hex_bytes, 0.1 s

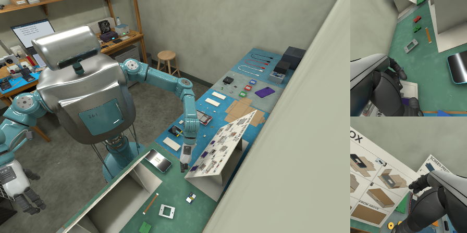R -467 547 176, 0 100 0, 58 0 -82, 96, tips 15 -12 123, 21 106 124, 4 106 125. L 30 775 380, 0 100 2, 17 -2 99, 27, tips 16 -18 107, 17 -77 108, 6 -43 74. Base. Camera 846, -2 73 68, 100 2 0

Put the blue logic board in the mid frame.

8008008008008008000008008008008008008008008008008266ED830800802774B5F800800800800800800800800800800800800
